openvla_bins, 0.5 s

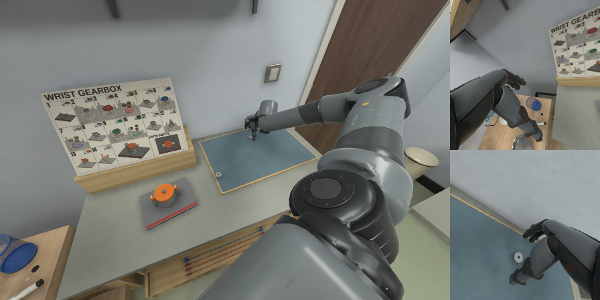R 143 -100 859, 0 70 71, -22 -69 69, 84, tips 16 -4 124, 28 96 125, 6 96 124, -13 41 66. L -438 36 206, 0 71 71, 88 33 -34, 96, tips 17 13 122, 29 -106 123, 6 -107 125, -18 -107 121. Base. Head -38 45. Camera 603, 0 -71 -71

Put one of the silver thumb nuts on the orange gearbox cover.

132 128 134 127 126 127 222 128 128 128 128 128 128 128 128 128 128 128 128 128 128 128 128 128 128 255 128 128 128 128 128 128 128 128 128 128 128 128 128 128 128 128 128
